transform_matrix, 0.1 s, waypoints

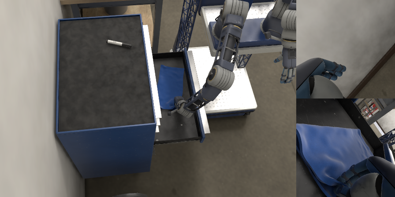R 425 -402 23, -5 1 -100, -100 -1 5, 0, tips 14 35 103, 17 49 105, 3 46 104, -10 42 102. L 617 -73 663, 0 0 -100, -100 0 0, 81, tips 13 10 103, 18 -89 104, 3 -89 105, -11 -90 102. Camera 1254 -731 1745, -46 8 -88, 12 99 3
right matrix: 0.011 -0.999 -0.049 0.425 -1.000 -0.011 0.008 -0.402 -0.008 0.049 -0.999 0.023; gripper: 0.000; thumb: 0.014 0.035 0.103; index: 0.017 0.049 0.105; middle: 0.003 0.046 0.104; ring: -0.010 0.042 0.102
left matrix: 0.000 -1.000 -0.002 0.617 -1.000 0.000 0.001 -0.073 -0.001 0.002 -1.000 0.663; gripper: 0.081; thumb: 0.013 0.010 0.103; index: 0.018 -0.089 0.104; middle: 0.003 -0.089 0.105; ring: -0.011 -0.090 0.102

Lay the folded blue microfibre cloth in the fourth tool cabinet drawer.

right matrix: 0.022 -0.998 -0.056 0.424 -1.000 -0.022 0.002 -0.402 -0.003 0.056 -0.998 0.019; thumb: 0.015 0.050 0.096; index: 0.017 0.036 0.100; middle: 0.004 0.042 0.102; ring: -0.010 0.043 0.102
left matrix: 0.000 -1.000 -0.001 0.617 -1.000 0.000 0.000 -0.073 0.000 0.001 -1.000 0.663
